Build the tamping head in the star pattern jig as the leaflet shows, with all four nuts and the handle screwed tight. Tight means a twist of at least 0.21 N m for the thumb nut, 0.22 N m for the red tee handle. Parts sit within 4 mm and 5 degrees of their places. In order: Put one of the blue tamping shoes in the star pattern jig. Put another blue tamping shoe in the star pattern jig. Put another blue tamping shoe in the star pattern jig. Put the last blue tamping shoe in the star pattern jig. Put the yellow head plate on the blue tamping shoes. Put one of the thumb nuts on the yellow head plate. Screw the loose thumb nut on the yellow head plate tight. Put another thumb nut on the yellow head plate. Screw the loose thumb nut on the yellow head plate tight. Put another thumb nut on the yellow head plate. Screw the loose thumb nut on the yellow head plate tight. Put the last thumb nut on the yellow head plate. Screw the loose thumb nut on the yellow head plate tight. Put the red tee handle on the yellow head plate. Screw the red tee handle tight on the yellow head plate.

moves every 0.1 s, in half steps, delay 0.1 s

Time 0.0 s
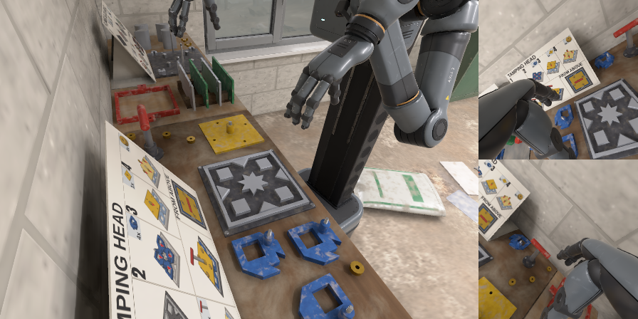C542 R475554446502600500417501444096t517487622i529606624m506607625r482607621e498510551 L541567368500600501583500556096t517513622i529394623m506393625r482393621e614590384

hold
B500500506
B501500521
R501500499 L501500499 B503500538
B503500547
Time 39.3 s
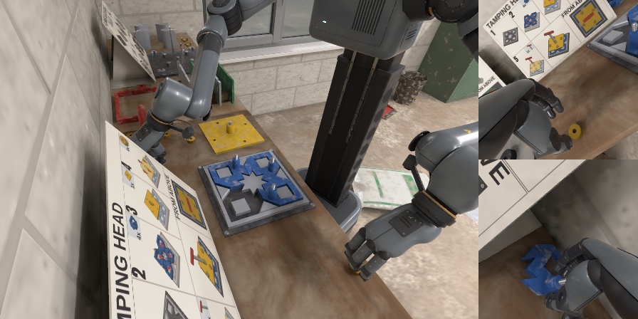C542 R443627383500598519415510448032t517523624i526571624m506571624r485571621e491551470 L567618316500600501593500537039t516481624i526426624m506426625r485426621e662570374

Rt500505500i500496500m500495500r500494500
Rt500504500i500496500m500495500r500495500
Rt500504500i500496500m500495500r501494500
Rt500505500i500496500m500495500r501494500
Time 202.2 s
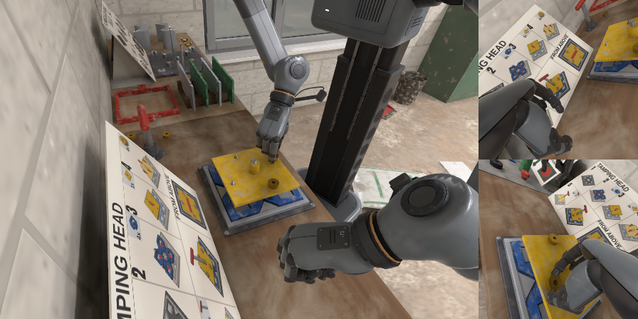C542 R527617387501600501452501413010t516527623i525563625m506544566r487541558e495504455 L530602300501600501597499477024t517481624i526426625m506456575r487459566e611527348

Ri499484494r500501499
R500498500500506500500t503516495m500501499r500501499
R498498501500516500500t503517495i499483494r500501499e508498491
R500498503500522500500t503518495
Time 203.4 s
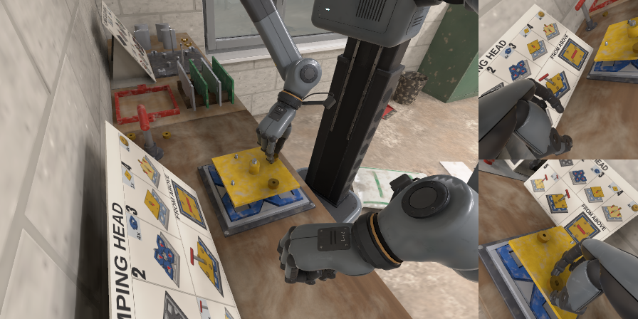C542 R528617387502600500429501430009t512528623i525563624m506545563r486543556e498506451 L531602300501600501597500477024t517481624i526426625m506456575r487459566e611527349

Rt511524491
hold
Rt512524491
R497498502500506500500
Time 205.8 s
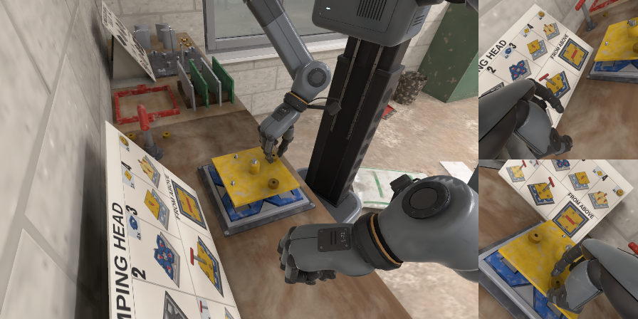C542 R528617386502600500416502446008t518529623i525563624m506545563r486543556e500508449 L531602300501600501597500477024t517481624i526426625m506456575r487459566e610526349

hold
R498498504500502500500 L501498502
R498500504500500500500t504515496i499485495 L501498502
R497502502498498501500t501502499i500497499
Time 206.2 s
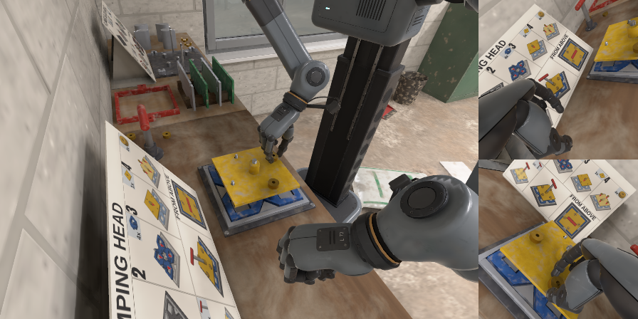C542 R528617386502600500417502445008t518529623i525563624m506545563r486543556e500508449 L530602300501600501597500477024t517481624i526426625m506456575r487459566e610526349

R498504501500496503500t500499500i500501500
R498502501501492502500t500499500i500502500
R498502501500482500500t500499500i500502500
R498502501500462500500t500498500i500502500e488484514 L500500500
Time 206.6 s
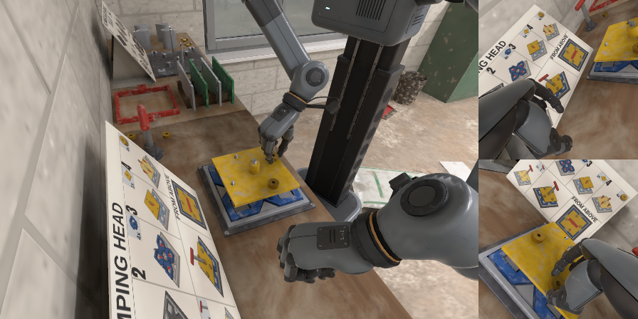C542 R528617386501600500418501442011t518527623i525564625m506545563r486543556e500508449 L530602300501600501597499477024t517481624i526426625m506456575r487459566e610526349

R497500500500448500500t500495500i500505500m500499503r500499503
R499500498500442500500m500500506r500499505e481480525
R500500500500450500500t499496500m500500506r500499505 L500498500
R501500502502472499500m500500506r500499506
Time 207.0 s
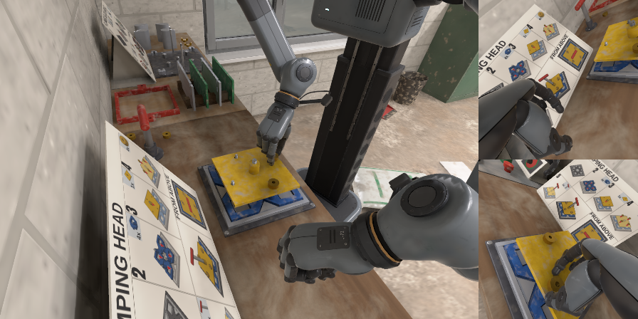C542 R528618386501600500444500417017t518523623i526569625m506544566r487542559e497505453 L530602300501600501597499477024t517481624i526426625m506456575r487459566e611527348

Rt499500500m500500505r500499505
Rm500499505r500499504
R500500500499500498500
Rt500501500m500500502r500500501
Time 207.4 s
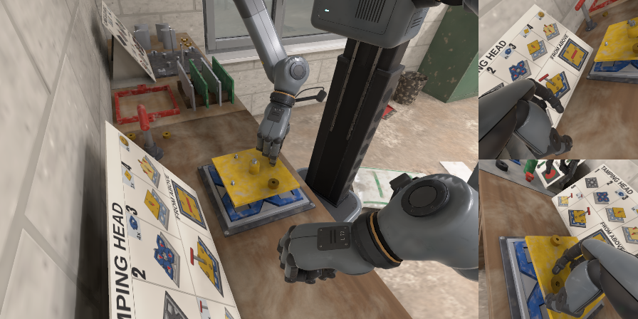C542 R528618386501600501455501411019t517521623i526570625m506544573r487540565e495504455 L531602300501600501597499477024t517481624i526426625m506456575r487459566e611527348

Rr500500501
R498498501
R497498502
R497498505
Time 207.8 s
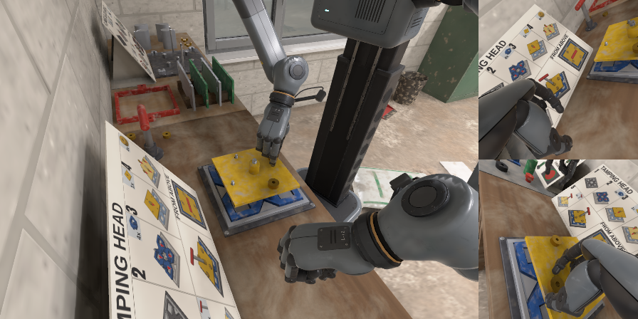C542 R528618386502600500455501411018t517522623i526570625m506544575r487540566e495504455 L531602300501600501597499477024t517481624i526426625m506456575r487459566e611527348

R495498507
R495498504 L498500501
R497498502500498500500
L498500501
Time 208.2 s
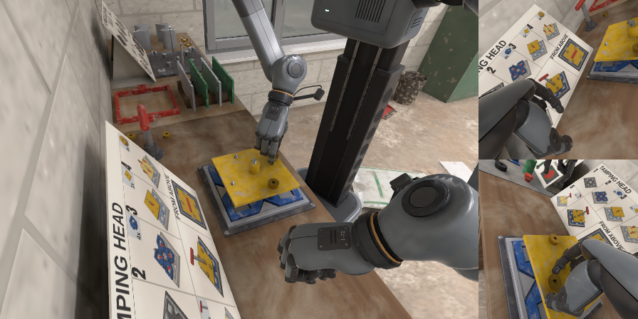C542 R527617387502600500455501411018t517522623i526570625m506544575r487540567e494504456 L530602300501600501597499477024t517481624i526426625m506456575r487459566e611527348

hold
L501498502
hold
hold
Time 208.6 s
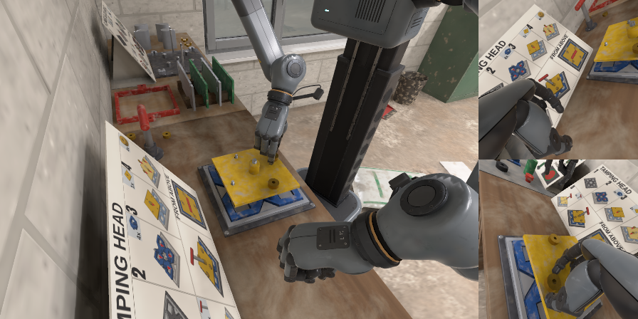C542 R527617387502600500456501410018t517522623i526570625m506544575r487540567e494504457 L530602300501600501597499477024t517481624i526426625m506456575r487459566e611527348

R502500499t500504500i500497500 L500500500
Ri500496500
Rt500504500
Rt500503500i500496500
Rt500503500i500496500
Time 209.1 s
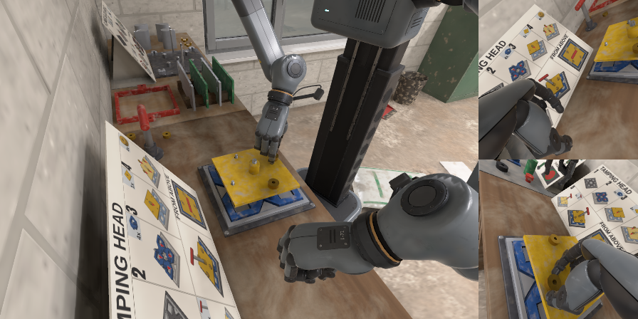C542 R527617387502600500456501410012t517526623i525566625m506544575r487540567e494504456 L530602300501600501597499477024t517481624i526426625m506456575r487459566e611527348

Rt500499500i500501500
Rt500509498i499491497m500500499r500500499
R501500502t502519494i499482493m500500497r500500497
Rt503526491i498475490
Rm500500497r500500497
Ri498475490m500500497r500500497
Rt504524492m500500497r500500497
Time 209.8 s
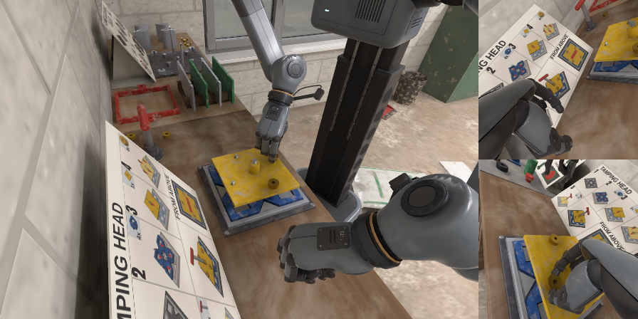C542 R527617387502600500455501410008t516529623i525564624m506544572r487540564e494504456 L530602300501600501597499477024t517481624i526426625m506456575r487459566e611527348

Rm500500497r500500497
Rm500500497r500500497
hold
Rm500500497r500501498
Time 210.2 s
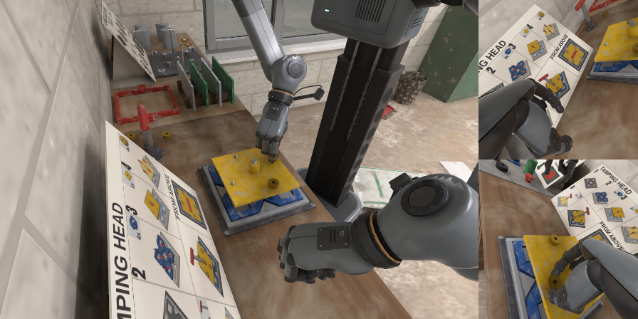C542 R527617387502600500455501411008t516529623i525564624m506544568r487540559e494504456 L530602300501600501597499477024t517481624i526426625m506456575r487459566e611527348

hold
Rm500500497r500501498
hold
hold
Rt505524491m500501499r500501499
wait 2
R501500502500510500500
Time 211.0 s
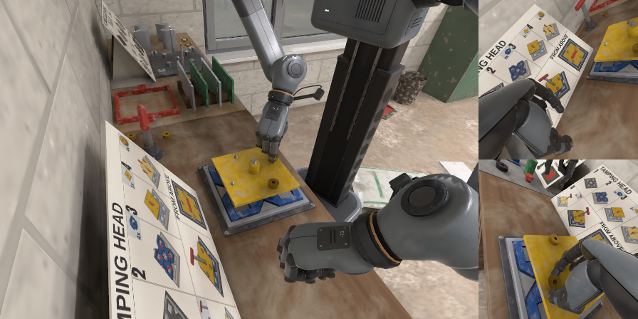C542 R527617387502600500455501411009t516529623i525564624m506545563r486542556e494504456 L530602300501600501597499477024t517481624i526426625m506456575r487459566e611527348

R501500502500520500500
R501500502500524500500
R501500502500524500500e513502484
R501500502501524502500
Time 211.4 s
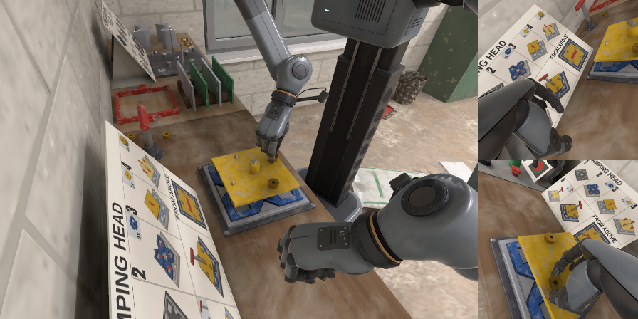C542 R527617387502600500445501417008t514530622i525564624m506545563r486543556e495505455 L531602300501600501597499477024t517481624i526426625m506456575r487459566e611527348

R500500503501524502500t509523492i498475489
R500498503500526500500
R498498504500524500500 L498500501
R498500504500518500500t512524492
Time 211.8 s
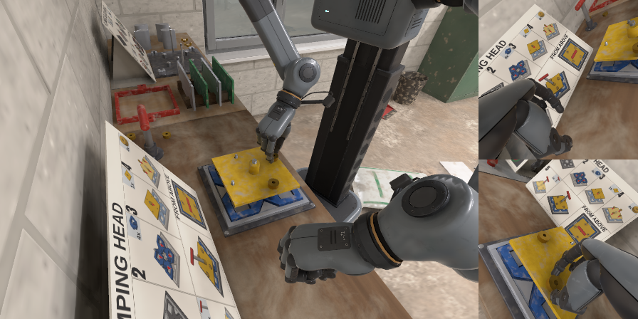C542 R528617387501600500429501430008t511530622i525564624m506545563r486543556e497506452 L531602300501600501597499477024t517481624i526426625m506456575r487459566e611527348

R500500503500496500500 L500498503
hold
R500498503t514524492
hold
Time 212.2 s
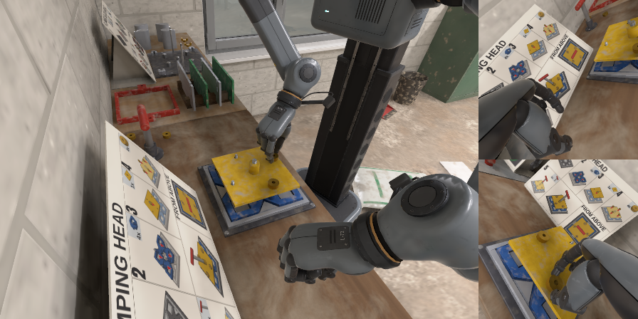C542 R528617387501600499429501429008t511530622i525564624m506545563r486543556e497507452 L530602300501600501597499477024t517481624i526426625m506456575r487459566e611527348

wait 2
Rt510517495i499482493
Rt503505499i499495498
Rt500499500i500501500
Rt500499500i500501500
Rt500498500i500501500
Rt500497500i500501500
Rt502492500i501505500m500499502r500499502
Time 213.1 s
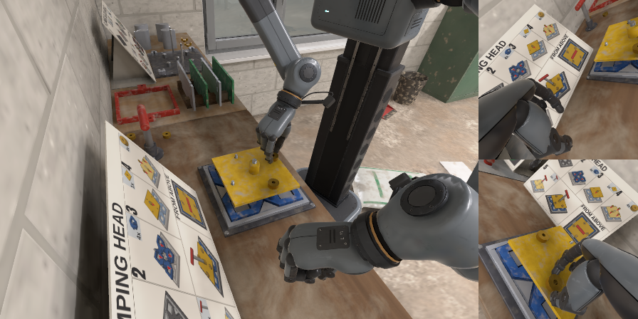C542 R528617387501600500429501430012t511528622i525567625m506545563r486543556e497507452 L530602300501600501597499477024t517481624i526426625m506456575r487459566e611527348

R500500500t504490501i501510500m500499506r500499505
Rt504492501i501510500m500498507r500500506
Rt503495501i500504500m500499507r500499505
Rt502498500m500500506r500499505
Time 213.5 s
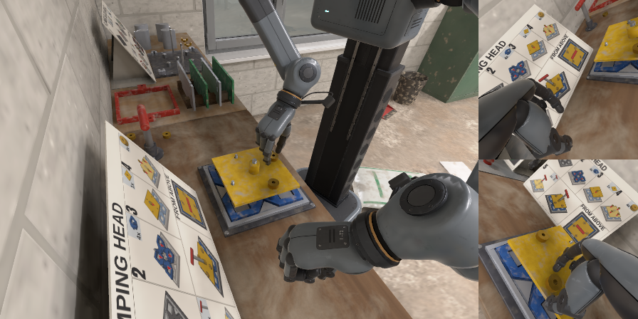C542 R527617387501600500429501430025t515518623i526577625m506543569r487542561e497507452 L530602300501600501597499477024t517481624i526426625m506456575r487459566e611527348

Rr500499504
R500494500t501500500r500499503
R497470502r500500502
R486452511500504500500m500500501e492458519
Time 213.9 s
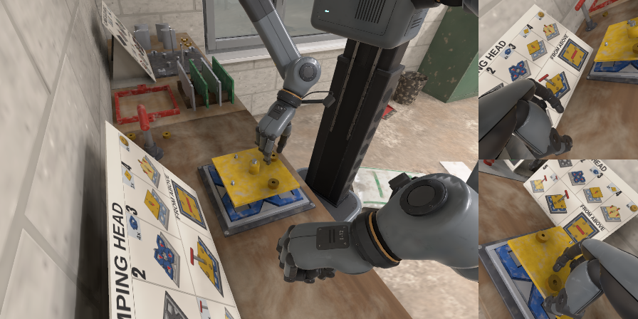C542 R527617387501600500429501430026t516517623i526576625m506544574r487540566e497506452 L530602300501600501597499477024t517481624i526426625m506456575r487459566e611527348

R452468533500514500500e479464535
R424492552500520500500e464486554
R412504562500522500500e452510574
R410508564502524499500e452518581 L498500501
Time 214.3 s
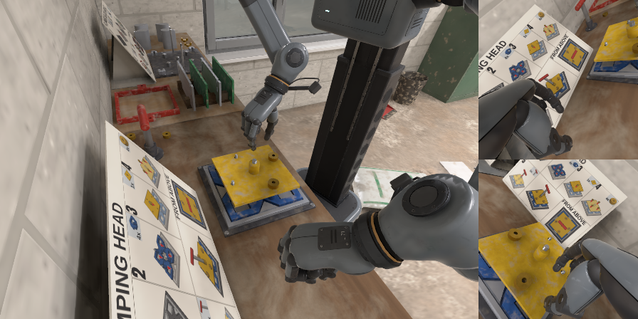C542 R516610395501600499422501438026t516517623i526576625m506544575r487541567e492500460 L531602300501600501597500477024t517481624i526426625m506456575r487459566e611527348

R408506565502524499500e454522587
R410506564500524500500e461528592
R412508562500524500500e473524588
R414508563501524502500e483510575
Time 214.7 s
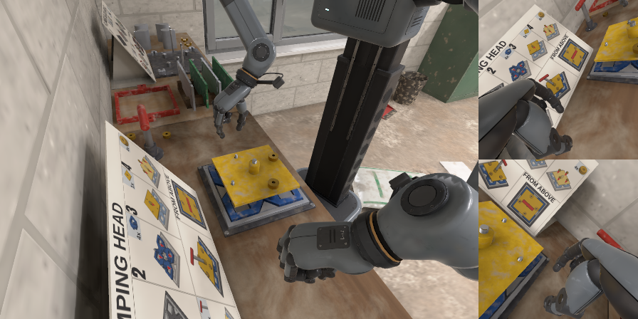C542 R495612409502600499412501453026t516517623i526576625m506544575r487541567e482505480 L530602300501600501597499477024t517481624i526426625m506456575r487459566e611527348

R415506560501522502500e489510573
R415506560500522500500e492512573
R412506562500524500500e495504565
R408504560501524502500e500496551
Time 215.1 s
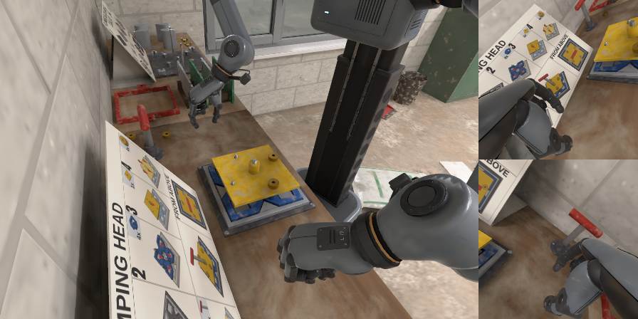C542 R478613420502600499406502467026t516517623i526576625m506544575r487541567e479508497 L530602300501600501597499477024t517481624i526426625m506456575r487459566e611527348

R411508555500524500500e501498537
R408512545500524500500e501500524
R408518522500524500500e499510496
R416526500501520502500e497522474
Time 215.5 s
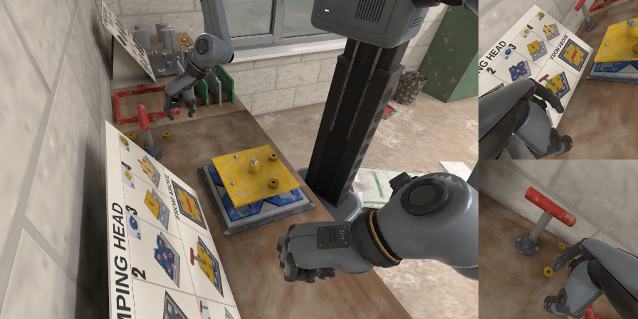C542 R458615432502600499401502485026t517517623i526576625m506544575r487541567e479507506 L530602300501600501597500477024t517481624i526426625m506456575r487459566e611527348

R440530489501514502500e497526467
R470532491500508500500e499524473
R488518494
hold
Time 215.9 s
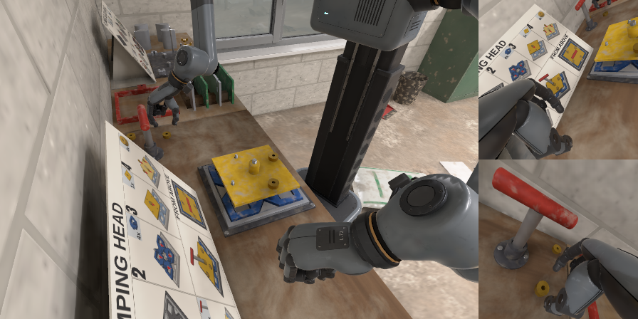C542 R444622430502600499400502497026t517517623i526576625m506544575r487541567e478512500 L530603300501600501597499477024t517481624i526426625m506456575r487459566e612527348

hold
hold
hold
hold
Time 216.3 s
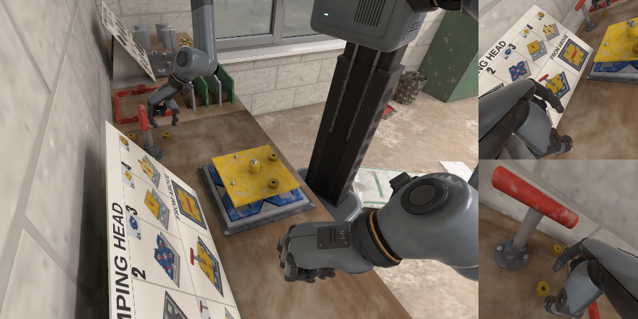C542 R444622430502600499400502497026t517517623i526576625m506544575r487541567e478513499 L530602300501600501597499477024t517481624i526426625m506456575r487459566e612528348

hold
R502500499
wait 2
R500504500
R500524500
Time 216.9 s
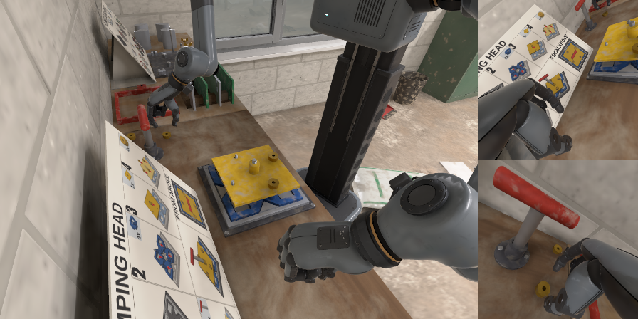C542 R444622430502600499400502497026t517517623i526576625m506544575r487541567e478513499 L530602300501600501597499477024t517481624i526426625m506456575r487459566e612528348

R500544500
R498548501
R498538501
R500520500
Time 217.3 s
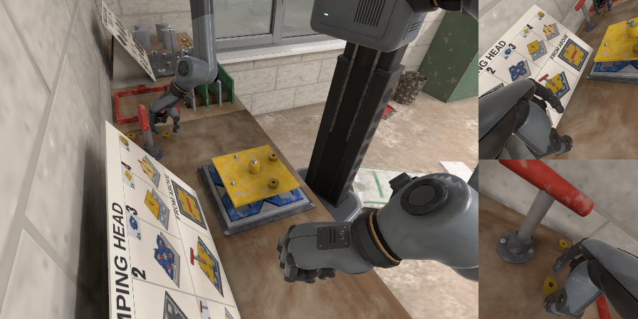C542 R444630430502600499400502497026t517517623i526576625m506544575r487541567e478519497 L530602300501600501597499477024t517481624i526426625m506456575r487459566e612528348

R503506500
hold
hold
hold
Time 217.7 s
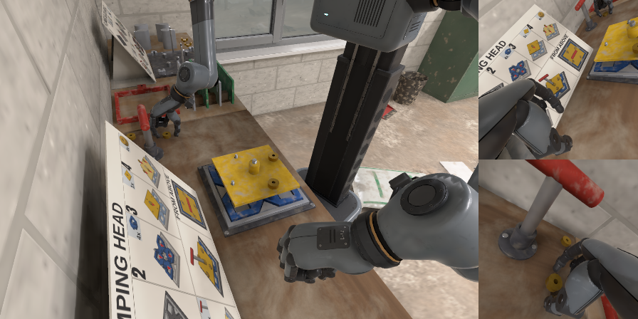C542 R444633430502600499400502497026t517517623i526576625m506544575r487541567e478521496 L530602300501600501597499477024t517481624i526426625m506456575r487459566e612528348

hold
Rt500505500i499496500
hold
Ri499496500
Rt500504500i499496500
Ri499496500
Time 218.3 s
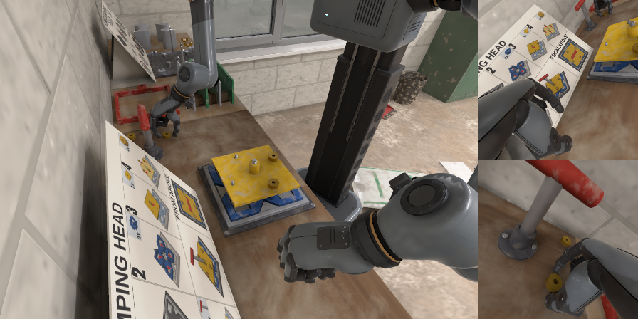C542 R444633430502600499400502497019t517522623i526572625m506544575r487541567e478521496 L530602300501600501597499477024t517481624i526426625m506456575r487459566e612528348

Rt500504500i499496500
Rt500504500i499496500
Rt500504500i499496500
Rt500504500i499495500
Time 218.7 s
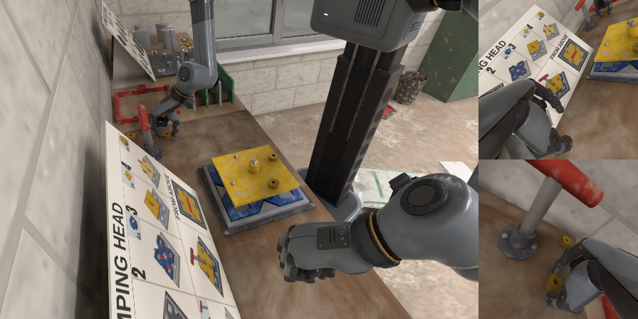C542 R444633430502600499400502497013t517525624i525567625m506544575r487541567e478521496 L530602300501600501597499477024t517481624i526426625m506456575r487459566e612528348

R500500500t500499500i500499500
Rt501505499i500494499m500500499r500500499
Rt501511497i499489496m500500497r500500497
Rt502516496i499485495
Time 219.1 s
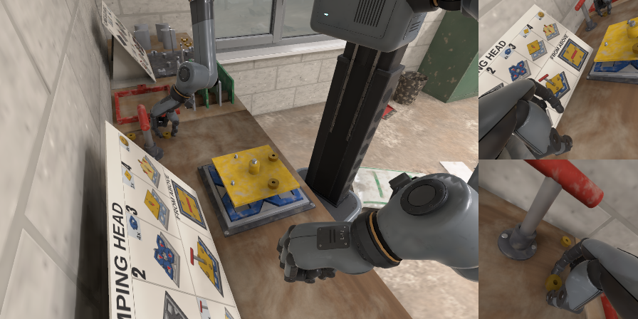C542 R444633430502600499400502497011t516526624i525565625m506544575r487541567e478521496 L530602300501600501597499477024t517481624i526426625m506456575r487459566e612528348

Rt502515496m500500497r500500497
Rt503516496i499486495m500500497r500500497
Rm500500497
R500486500500498500500m500500497r500500497
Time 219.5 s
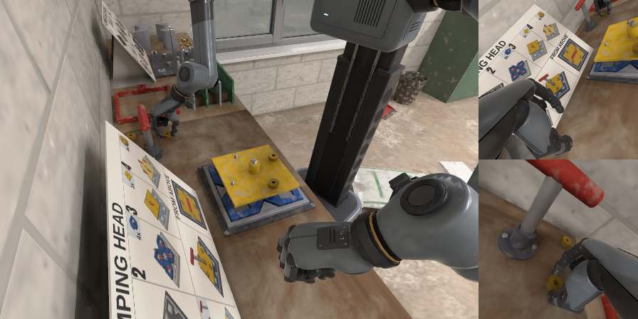C542 R444633430502600499400502497009t515528623i525564625m506544571r487541563e478521496 L530602300501600501597499477024t517481624i526426625m506456575r487459566e612528348

R501464502500496500500m500500497r500500497e497484522
R512452506500474500500e500472548
R528456513500438500500m500500497r500501497e503464569
R540462515500412500500e510460577
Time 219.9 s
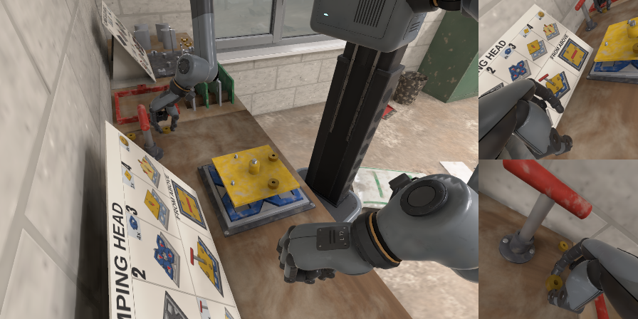C542 R445626431502600499401502488009t515528623i525564625m506544567r487541559e478517502 L530602300501600501597499477024t517481624i526426625m506456575r487459566e612528348

R544468511500404500500e512462567
R547474504499404498500m500501498r500501499e513474556
R544476491499404498500e510484538
R544486481500402497500
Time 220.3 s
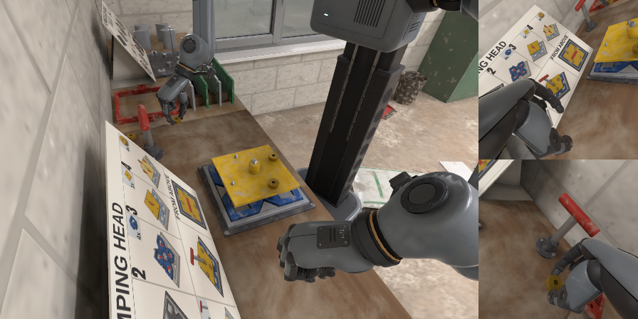C542 R454619434501600500431501428009t515528623i525564625m506544565r487542557e480509516 L530602300501600501597500477024t517481624i526426625m506456575r487459566e612528348

R540488471500404497500
R541492465499404498500
R540492461499404498500t505516496
R540492461502404499500
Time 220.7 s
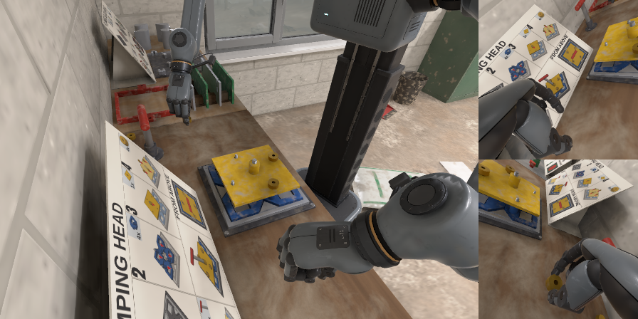C542 R463616429500600501498501400009t515528623i525564625m506545564r486542557e480509515 L530602300501600501597499477024t517481624i526426625m506456575r487459566e612528348

R542492459502404499500
R542492459500402500500
R542492459500404500500
R542490456502404499500
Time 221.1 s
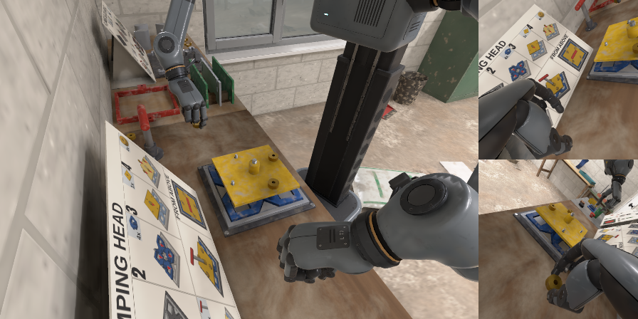C542 R471615420499600501565502424009t516528623i525564625m506545564r486542557e478512499 L530602300501600501597499477024t517481624i526426625m506456575r487459566e612528348

R542490459502404499500
R542492459502404499500
R542492456502404499500
R544492455502404499500
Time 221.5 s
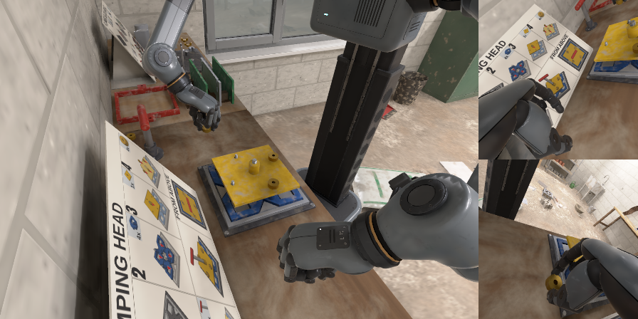C542 R479613411499600500599501488009t516528623i525564625m506545564r486542557e482518478 L530602300501600501597499477024t517481624i526426625m506456575r487459566e612528348

R544492455501404502500
R543492458501404502500
R543490458501402502500
R543490458501404502500
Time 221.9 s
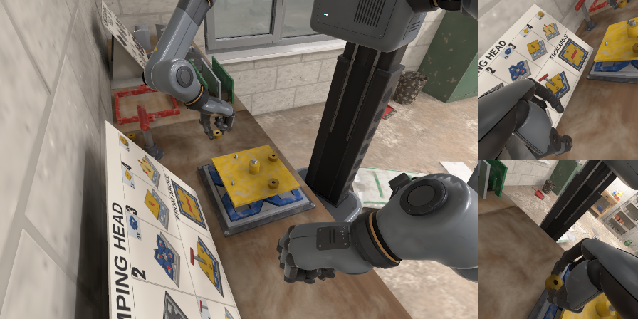C542 R488611401499600499582501557009t516528623i525564625m506545564r486542557e493523456 L530602300501600501597499477024t517481624i526426625m506456575r487459566e612528348

R545492460501404502500
R543492461500408500500
R537494463500418500500
R527502473501438502500e534498475
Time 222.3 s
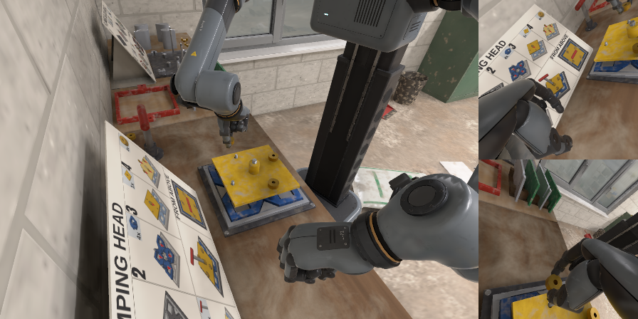C542 R497609391499600498524502597009t516528623i525564625m506545564r486542557e507522443 L530602300501600501597499477024t517481624i526426625m506456575r487459566e612528348

R516514485501462502500e520514489
R507514492500482500500e509518495
R503508498
hold
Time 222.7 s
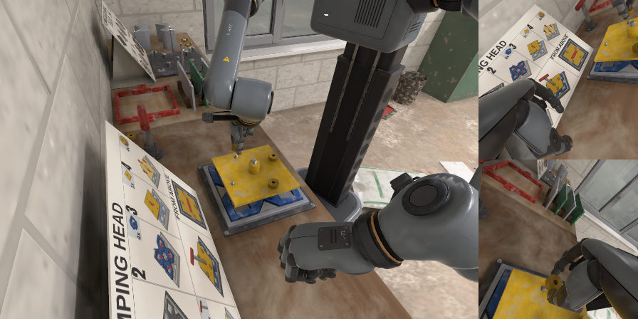C542 R502611387500600499491501600009t516528623i525564625m506545564r486542557e512524439 L530602300501600501597500477024t517481624i526426625m506456575r487459566e612528348

hold
R500498500
hold
hold
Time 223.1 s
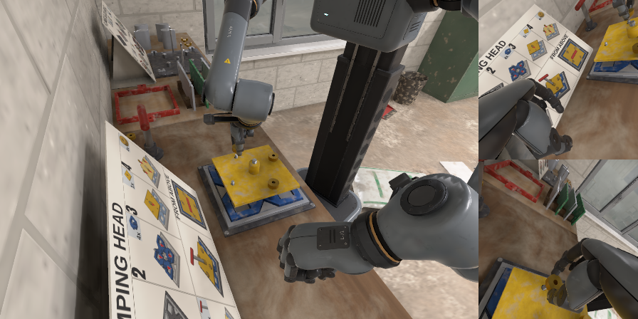C542 R502612387499600499491501600009t516528623i525564625m506545564r486542557e513524439 L530602300501600501597499477024t517481624i526426625m506456575r487459566e612528348

R498498501
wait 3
R500500500
R498504501500498500500
R498506501
R500506500
